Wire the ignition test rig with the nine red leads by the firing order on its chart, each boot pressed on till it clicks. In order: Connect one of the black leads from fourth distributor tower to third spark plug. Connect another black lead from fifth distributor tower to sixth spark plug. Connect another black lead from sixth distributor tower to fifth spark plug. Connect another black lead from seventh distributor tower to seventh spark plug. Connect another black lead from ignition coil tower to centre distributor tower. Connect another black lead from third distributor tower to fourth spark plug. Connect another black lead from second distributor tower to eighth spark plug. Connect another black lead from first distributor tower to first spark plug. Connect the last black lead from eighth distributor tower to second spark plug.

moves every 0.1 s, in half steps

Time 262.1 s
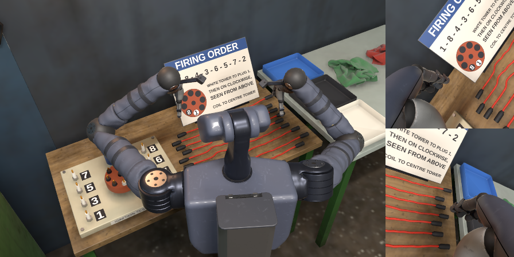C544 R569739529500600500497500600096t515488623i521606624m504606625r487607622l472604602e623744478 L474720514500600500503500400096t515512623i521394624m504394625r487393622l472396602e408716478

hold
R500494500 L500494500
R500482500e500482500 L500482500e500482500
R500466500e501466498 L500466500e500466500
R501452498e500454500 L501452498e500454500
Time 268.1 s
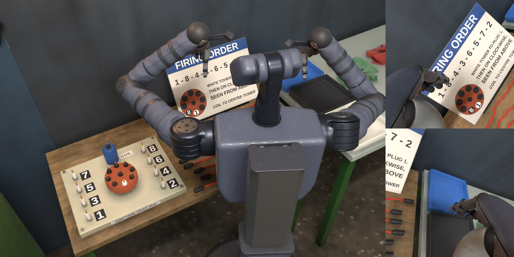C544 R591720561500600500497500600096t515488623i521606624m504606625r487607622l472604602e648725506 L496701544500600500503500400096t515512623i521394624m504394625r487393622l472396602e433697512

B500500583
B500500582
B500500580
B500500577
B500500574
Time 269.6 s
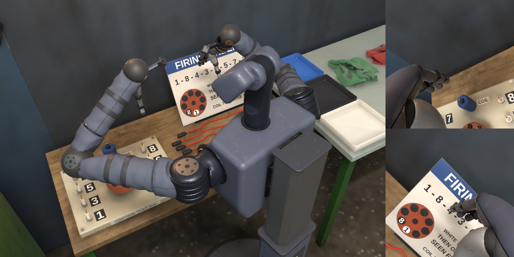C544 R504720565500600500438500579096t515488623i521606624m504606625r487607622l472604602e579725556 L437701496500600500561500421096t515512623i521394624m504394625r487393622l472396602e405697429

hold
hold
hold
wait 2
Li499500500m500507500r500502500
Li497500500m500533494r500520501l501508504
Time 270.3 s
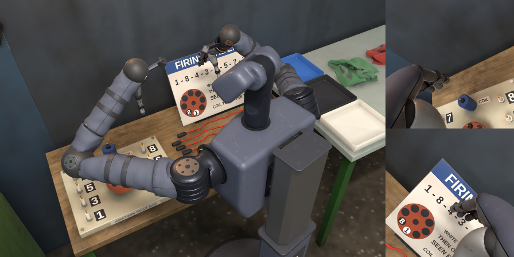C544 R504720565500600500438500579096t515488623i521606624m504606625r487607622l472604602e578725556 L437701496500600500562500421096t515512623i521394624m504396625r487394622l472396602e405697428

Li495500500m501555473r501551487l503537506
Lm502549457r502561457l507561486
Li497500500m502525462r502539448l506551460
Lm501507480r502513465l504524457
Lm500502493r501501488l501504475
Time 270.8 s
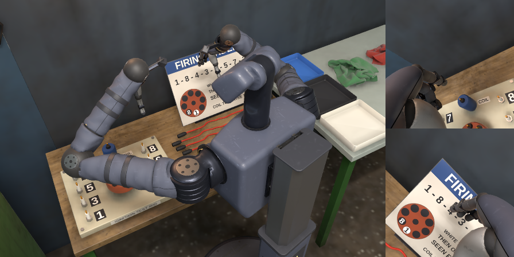C544 R504720565500600500438500579096t515488623i521606624m504606625r487607622l472604602e578725556 L437701496500600500562500421072t515512623i515395624m506456579r490460572l479462571e405697428

Lm500501495
Lm500500496r500500498
R498500499i499500500m500493500r500499500 Lr500500498l500500498
Ri497500500m500467494r500480501l501492504 Lr500500498
Ri495500500m501445473r501448487l503463506 Lr500500498l500500498
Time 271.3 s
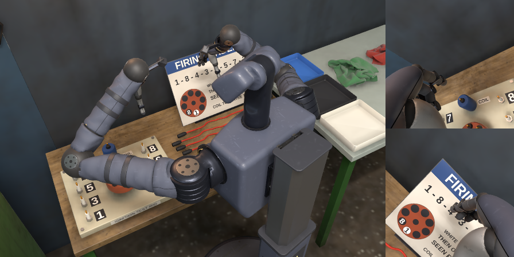C544 R504720565500600500438500579096t515488623i520606624m504593625r487600622l472602603e578725556 L437701496500600500562500421072t515512623i515395624m506456574r490460568l479462562e405697428

Rm502451457r502439457l507439486
Ri497500500m502475462r502461448l506449460 Ll500499499
Rm501493480r502488463l504476457
Rm500498493r501499489l500497473 Ll500499499
Rm500499495r500500498
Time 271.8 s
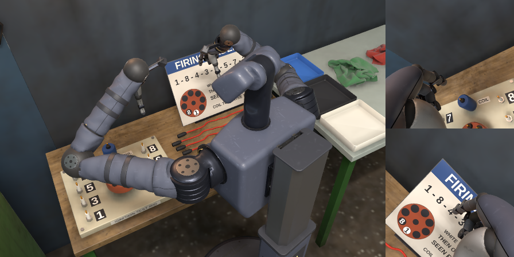C544 R504720565500600500438500579072t515488623i515605624m506544578r490540569l479539564e578725556 L437701496500600500562500421072t515512623i515395624m506456574r490460566l479461560e405697428

R502500501t500504501i500492501m500500496r500500497l500501496 L500502500t500496501i500508501
R510508507501500498500t500512501i500484501e523492501 L506512506499500502500t500488501i500516501e499492497
R521518512503502495500t500513501i500485501e545484501 L513526516497502505500t500488501i500515501e501484498
R538530518507502493500t500513500i500487500e569476498 L520542528496504507500t500487500i500513500e503482507
R551542524508504491500t500512500i500487500e587470493 L527556539494506508500t500488500i500513500e506482516
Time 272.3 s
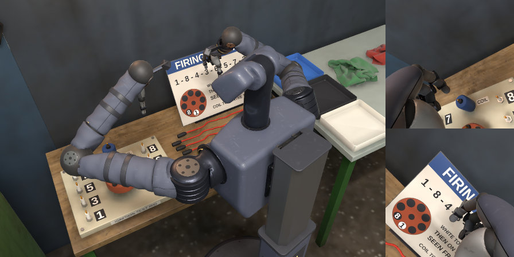C544 R509724568504600503439500579048t515502624i515587625m506544574r490540566l479539560e587722556 L439706499497600498561500420049t515498624i515413625m506456574r490460566l479461560e405694429

R560552533509504487500t500513500i500488500e591474486 L533570548493508510500t500487500i500512500e508476527
R566556539510504485500t500512500i500488500e581486479 L534578554492508512500t500488500i500512500e513482545
R570558539511506483500t500511500i500495500e574494475 L536580555492508512500t500489500i500505500e519502558
R572558540513506484500t500509500i500495500 L537580556492508512500t500491500i500505500
R570560539514506483500t500501500i500496500l500500499 L538580559493510514500t500502500i500501500
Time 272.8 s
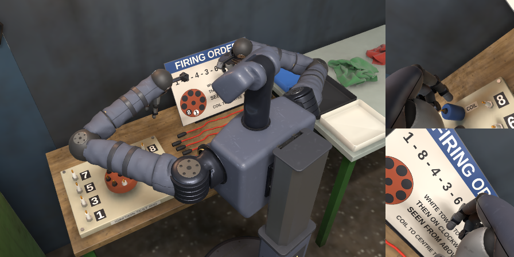C544 R527739578518598512443500582023t515520624i515572625m506543574r490540566l479539560e609718550 L448727513486599490555500416023t515480624i515428625m506457574r490460566l479461560e410693442

R571562538512506482500t501514497i502480496m500500498r500501498l500500498 L540580560492508516500t500492498i501514497m500500499r500499498l500500499
R572562540511506483500t500502500i500498500m501500500r500500499l500499500 L539582557492506516500t500497500i500503500m500500501r500499500l501500500
R571564545511506483500t501516496i502487496m500500499r500500499l501500499 L537584556492506516500t500496500m500500501
R568566545510504485500t499497501i498508501m500500501r500500501l501500501 L536586558492506516500t500495500i500503500m500499500r499500500e555526570
R567570544510504485500 L535584559492504516500t502480495i503519494m500500497r500500497l500500498
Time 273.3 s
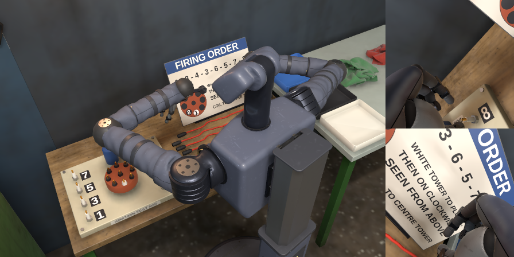C544 R547756590534592521447500585004t516532622i517559623m506543573r490540565l479539559e623715543 L457750529471594483549500413015t515475624i516433625m506456574r490460566l479461560e422701462

R563568542509504487500i498510502 L535584559492502516500t500500501i500498500m501500500r500501500l499500500
R562566541508504488500 L535586556492502516500t499506501m500500501r500500501l500500501
R562568541508504488500 L535586556494502516500t499510502i498488503e577554551
R557568540508504488500 L536582558494500516500e584578539
R553566535507504490500 L533578551494500513500e587590529
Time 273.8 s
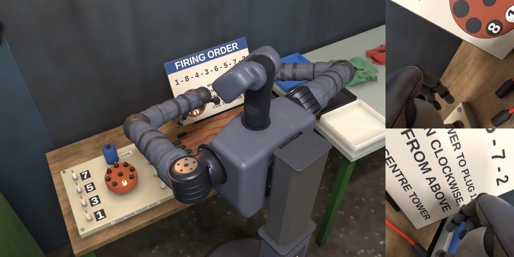C544 R564774602546585526451500587017t515525624i515569625m506543574r490540566l479539560e628714539 L466772545457587476548500412016t515475624i516432625m506456574r490460566l479461560e443715478

R545564530504502493500 L528576540495500511500e579588514
R535554523503502495500 L521564530496500509500e569568508
R523546515503500495500 L513554520497498508500e557550502
R513536509502500497500 L507540514e539534499
R506524506 L504530508501500503500e526524498
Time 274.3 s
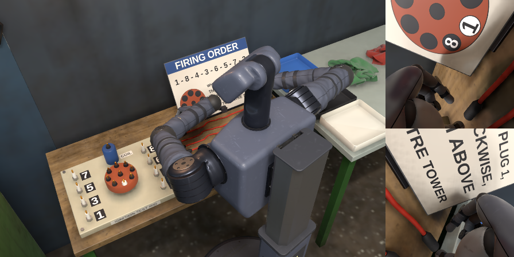C544 R573789608550582528452500588017t515525624i515569625m506543574r490540566l479539560e627718538 L472788553450582472549500413016t515475624i516432625m506456574r490460566l479461560e461732480

R501512503 L502516501
hold
hold
R501498498 L500500500
hold
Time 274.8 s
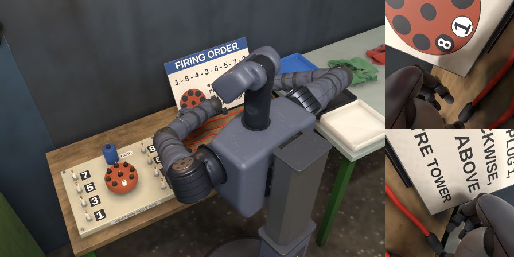C544 R573790608550582528452500588017t515525624i515569625m506543574r490540566l479539560e627718538 L472790553450582472549500413016t515475624i516432625m506456574r490460566l479461560e462733480

R500500500
R503508499 L500508500
R507514500 L500518500500502500500
R507524497500498500500 L501526498
R504528498 L501528498
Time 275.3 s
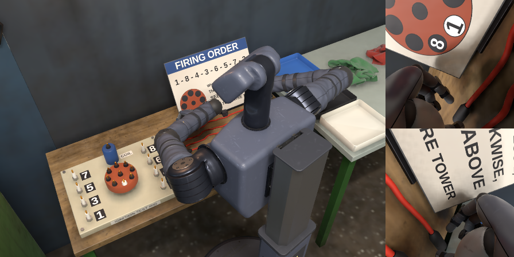C544 R575793608550582528451500587017t515525624i515569625m506543574r490540566l479539560e627719538 L472794553449582473548500412016t515475624i516432625m506456574r490460566l479461560e463735480

R501524498 L500522500
R500514500 L498516499
R500506500 L501508498e504512493
R500502500
hold
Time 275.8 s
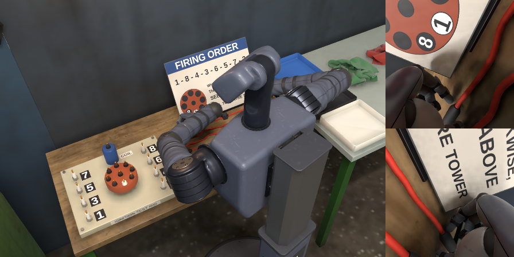C544 R575797608550582528451500587017t515525624i515569625m506543574r490540566l479539560e626721538 L472797553449582473548500412016t515475624i515431625m506456574r490460566l479461560e465737479

hold
Rt500505500i500497500 Lt501496500i500504500
R500498500i500496500 L501502498t501495500i500505500
Rt501505500i500496500 Li500505500
Rt500504500i500496500 Lt500496500i500506500
Rt500504500i500496500 Lt500496500i500506500
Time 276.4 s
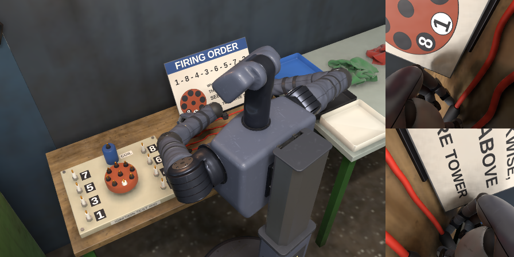C544 R575797608550582528451500587009t515530624i515565625m506543574r490540566l479539560e626721538 L472797553449582473548500412010t515471624i515435626m506456574r490460566l479461560e465737479

Rt500504500i500495500 Lt501496500i501507500
Rt500504500i500495500 Lt500496500i501508499
Rt501508497i501491497l500500499 Lt500501500
Rt503525490i505475489m500500497r500500497l500500498 Lt502484495i504519493m500500499r500500499l500500499e502510494
Rt505539479i508463478l500500497 Lt504467485i507533483m500500497r500500497l500500497e504518491
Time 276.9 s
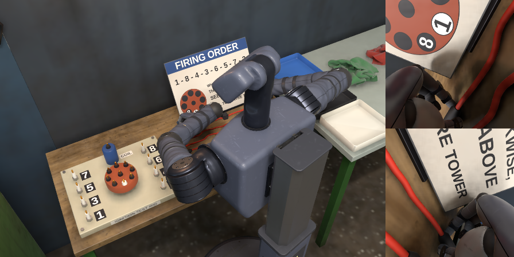C544 R575797608550582528451500587004t515533624i515560625m506544573r490540565l479539559e626721538 L472797553449582473548501412005t515469625i516440626m506456574r490460566l479461560e465738478

Rt506541476i509462476m500500497r500500497 L499502497t506456475i509542473e505520489
R499488497498500503500t506542476i509461476m500500497r500500497l501500497 L498490496502500494500m500500497r500500497l501500497e488508492
R497474493496502509500t506541477m500500497r500500497 L492474497504500491500m500500497r500500497e467494492
R487458484492502516500t506540478m500500497r500500497l501501498 L478450493507500486500t506463481i508539477m500500497r500500497l501499498
R474446473488502521500m500500497r500500497l500500498 L466430487509500482500t505472487i507534483m500500497r500500497l500499498
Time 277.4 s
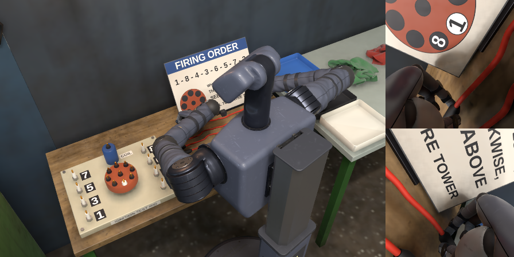C544 R574792606545586525452500588002t515535623i516561625m507544568r491540560l479540555e628717537 L471792552455586475548500412002t514465623i516440626m506456569r490460561l479460555e459739476

R461438462486504524500 L452412478512500479500t504477491i505528488m500500497r500500497l500500498
R449436454485504526500m500500497r499501497l500500498 L446406469513498477500t504473488i506531485m500500497l500500498
R441438449484504528500 L441408463513498477500t505468485i507535482m500500497r500499497l500499498
R439444440486502529500 L436414460511498476500t505463481i508538478m500500497l500499498
R434448437486502529500m500501498r500501499l500501499 L432424457510496478500t506460478i509541474
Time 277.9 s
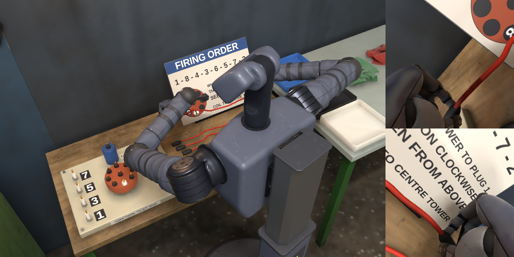C544 R559776593522597512454500589002t515535623i516561625m507544565r490541557l479540552e632708536 L456768544474596486549501413003t515466624i516440626m506456564r490459557l478459552e436735463

R427454437484502528500 L435434457512496479500t507459477i510543473m500499498r500499499l500499499
R420462440484500528500 L434446454512496479500r499498499
R415468444486498529500r500502499l500501499 L433456453512496479500t506461478i509542474
R411472443486496529500 L435466450512494479500t506464482i509539478
R410474440485496526500 L439474447512494479500t504471487i506532484m500500499r500499499l500500499
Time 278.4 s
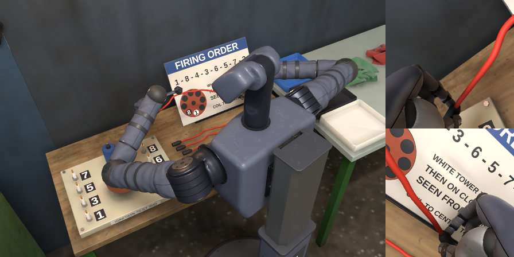C544 R536766576496600498454500589003t515535623i516561625m507545563r490543556l478542551e629712538 L439754532494600497552501415003t515466624i516440626m506455563r490458556l478458551e421735445

R410478440485496526500 L443482445512494479500t504479492i505525489
R407482441485494526500 L444488446513494480500t503480493i504523491
R407486441485494526500 L447492443513494480500
R406488443486494524500e445552518 L447494436513492480500
R407490441486494524500 L449494435513492480500
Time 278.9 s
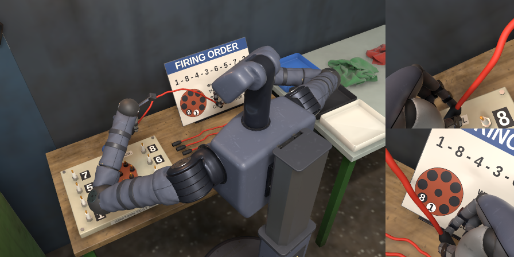C544 R510761559473595484450500586003t515535623i516561625m507545563r490543556l478542551e616726543 L425751517513599510558501418005t515467624i518441626m507455562r490457555l478458550e414738421

R409494442486492524500 L451498436512492482500e489492401
R410496440485492526500 L453504437513492480500
R407496438485492526500 L451510436515492481500
R407498438485492523500 L451512436515492481500
R410498440486492522500 L451510436515490481500t504478492i502521491m500500501r500500501l501500501
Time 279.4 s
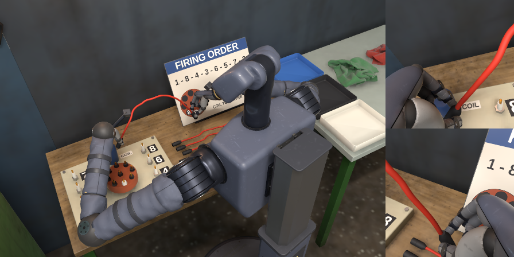C544 R484760542454583468443500582003t515535623i516561625m507545563r490543556l478542551e598742544 L412752500529593524564501423005t515468624i518441626m507455562r490457555l478458550e413735393

R411496443486492522500 L450510438515490481500
R412496444484492521500e427542487 L451512436514490483500
R412496444485492519500e425536486 L453510437515490484500
R412494444488492518500e422534480 L454508439515492484500
R412492441490492515500e418532475 L457504442514492486500
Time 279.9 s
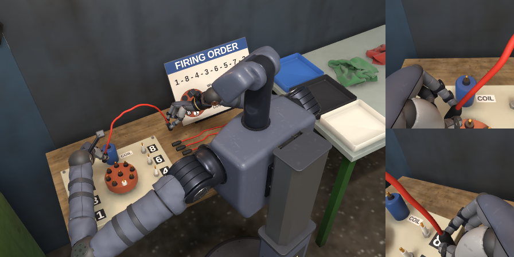C544 R459758526444568454437500577003t515535623i516561625m507545563r490543556l478542551e577753540 L400754483540582540570500429005t515467624i519441626m507455563r490457556l478458551e417723369

R411492439489494512500e413526471 L458498448514490486500t505478492i500522491
R411488436492494509500 L461492455514490486500e518470462
R411486436494494508500 L461490455514488486500e531526468
R409488438497496505500 L459496449514488486500t504474489i505525489e539558473
R408494436497496505500 L458502444515490488500t503470487i506529486e542562480
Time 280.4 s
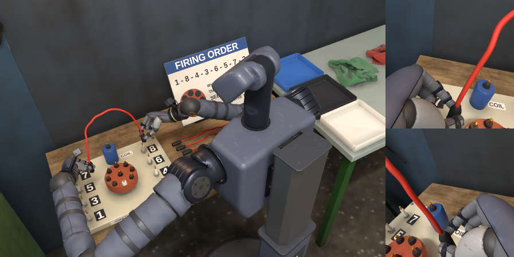C544 R434755509442560446432500573003t515535623i516561625m507545563r490543556l478542551e552757532 L389752470545570555577500437005t518467624i516441626m507455563r490457556l478458551e424721358

R408498439 L462514449514492490500t503466484i507533483
R412506441498498503500 L468526455511492491500t503463481i508537479
R416510442e424488459 L471534464510492492500t503462480
R423516442499500502500e431468481 L476540472509494494500t502470486i506531484m500500499r500499499l500500499
R437520451e443460496 L479544477505496496500t501478492i505524490r500499498
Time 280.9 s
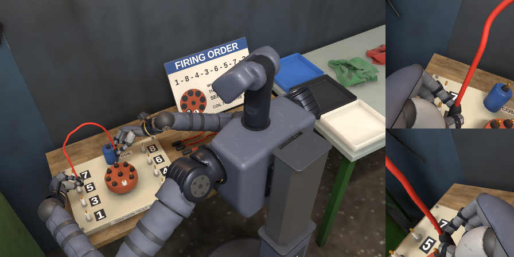C544 R410757491442558443430500571003t515535623i516561625m507545563r490543556l478542551e530753521 L379759459546559566582500443004t518466624i516441626m507455562r490457556l478458551e433735356

R451520465e455462499 L486546481504496498500t500480493i504522491r500500499
R470522480e472474498 L492540490
R485520490t507539477e487486498 L498532496501500498500
R493514496e494496498 L500520500
Re497498501
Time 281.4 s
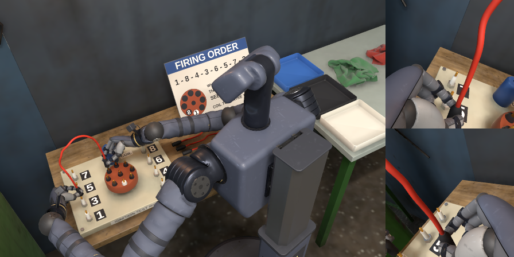C544 R402762485441557443430500572002t515536623i515561625m507545563r490543556l478542551e523747521 L377768456546557568583500444005t518467624i517441626m507455562r490457555l478458550e436741358

hold
hold
hold
L499498497
R501500498
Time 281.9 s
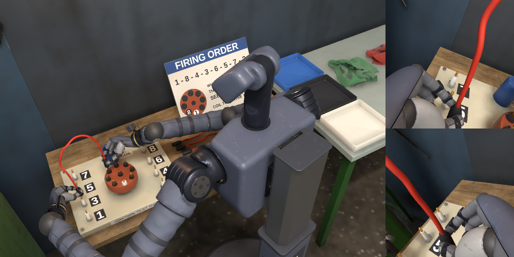C544 R402762486441558443430500572002t515536623i515561625m507545563r490543556l478542551e523747521 L377768456546557568583500444005t518467624i517441626m507455562r490457555l478458550e436741358

L500500500
hold
Lt500478492m500500501r500500501l500500501
hold
hold
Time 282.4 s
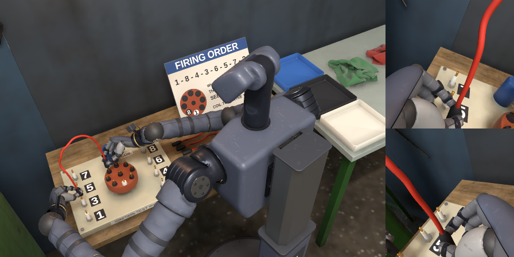C544 R402762485441558443430500572002t515536623i515561625m507545563r490543556l478542551e523747521 L377769456546557568583500444005t517467624i517441626m507455562r490457556l478458551e436741358

Rt507538479i509459475
hold
hold
hold
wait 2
R502504501502500501500 L500502500497500505500
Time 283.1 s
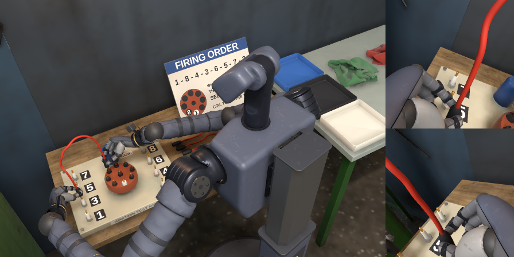C544 R402762485441558443430500572002t515536623i516561625m507545563r490543556l478542551e523747521 L377768456546557568583500444005t516467624i517441626m507455563r490457556l478458551e436741358

R503510502e502494508 L497508501494500508500
R502514501503500499500e499490512 L499512502
R500514500e497492508 L502514501
R499516497e499496504 L502518501
R499518497e501496503 L500518500
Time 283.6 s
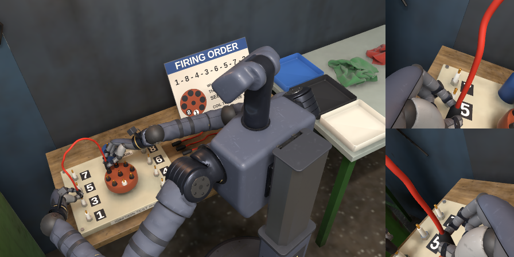C544 R402766485441558444430499572002t515536623i516561625m507545563r490543556l478542551e523746523 L377772456544560566583502444005t516467624i517441626m507455563r490457556l478458551e436742359

R501522498e501498503 L502520501
R501526498e502500501 L504526501t502476491i503524490
R501530498e502500501 L503530499t502472488i504528486
R501534498e502500501 L503534499t502468485i505532483
R500532500e501498503 L503532499498500499500t502465482i506536480
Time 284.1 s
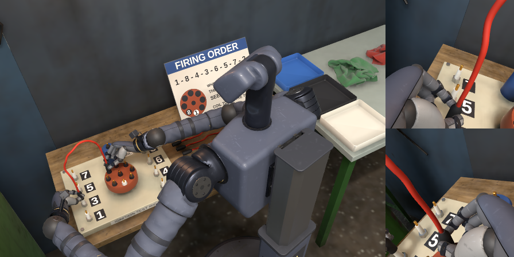C544 R402769485440557444430497572002t517537623i516562625m507545563r490543556l478542551e523745524 L377775457543560567583503444004t518467624i517441626m507455563r490457556l478458551e437744360

R500528500e499496504 Lt503461480i508539476
R497520501t504538478e497492505 L503522499t503459477i508543472
R497512501e494488508 L503514499
R498508499e496486509 L503510499i509543472
R500506500e496484509 L503506499
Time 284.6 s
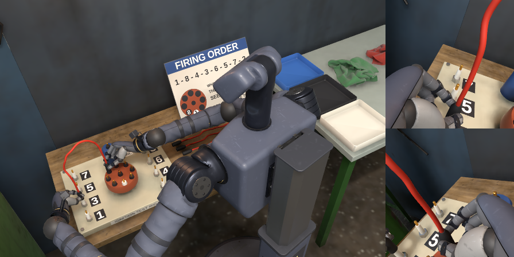C544 R402768485440558444430498572002t516537623i516563625m507545563r490543556l478542551e522741526 L377775456543560567583503444003t518465623i516440626m507455563r490457556l478458551e437744360

R500506500
hold
R500506500
hold
hold
L500506500e509518508
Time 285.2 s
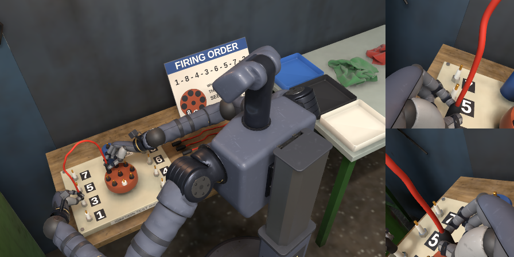C544 R402768485441558444430498572002t516537623i516563625m507545563r490543556l478542551e522740527 L377775456543560567583503444003t517465623i516439626m507455563r490457556l478458551e437744359

Le517538521
Le522548529
Rt505533482i507463481 Lt504465483i508539478e522546532
Rt502515494i503483494 L501506498t501484495i503518494e517534525
R501504503t500499500i500501500 L499506497t500501500i500499500e511520517
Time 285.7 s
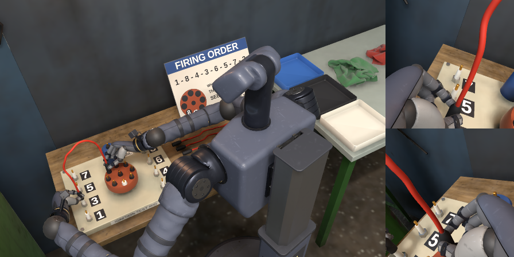C544 R402768485441558444430498572003t516536623i517563625m507545563r490543556l478542551e522740527 L377775456543560567583503444004t517466624i516439626m507455563r490457556l478458551e442754366

R511498509t500499500i500502500 L497500491t500501500i500498500e503506507
R519492518t499498500i499503500 L493490481t499502499i499497499
R537482532502502497500t500497500i500503500 L498476474496500502500t499503499i499497499
R557476545503502495500t499491500i499505500m500499504r500498504l500499503e547484553 L509466475492502504500t499508500i499493499m500502503r500502503l501502502
R578482556506504494500t499491501i499502500m500498507e562480563 L527466482488504507500t499507501i500495500m500501504r500503504l500501503
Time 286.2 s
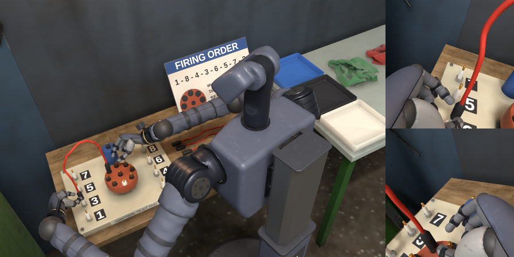C544 R412765494442561446432499573012t516530623i516569625m507544565r490542558l478541552e528738534 L378770451543564564582502443013t516472623i515432625m507456564r490458558l478459552e443752364

R589494564508504491500m500498507r500498507l501498506 L541470489484504509500m500502507r500502507l501502505
R594502565509504487500m499500506l501499503 L554474498483504511500m500501507l500500504
R593508559510506485500m500500502r500500504e575476550 L565474507482506512500m500500506r500500504l500500502
R591506558514506483500m500500502r500500502l500500502 L572478519482508512500m500500502l500500502
R592504561515506481500m500500502r500500502 L574484530480508513500m500500502r500500502
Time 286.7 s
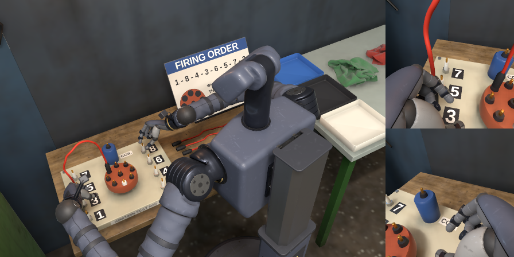C544 R437766511447573457436499577016t515525624i515569625m507543572r490541564l478540557e549732549 L394764452538578550579501439016t515475624i516431625m507457572r490460564l478460557e446746355

R593506559514506478500e568464535 L570488546478508514500m500500502
R589510557517508475500r500500501l500500502e558458531 L566490560479510517500l501500501
R586514555519508474500m500501501e551460524 L562490565479510517500
R587514553520508473500e550466519 L561490567479510517500l500500501
R582510550519506472500e545466515 L558492565479508517500l500501501e428470551
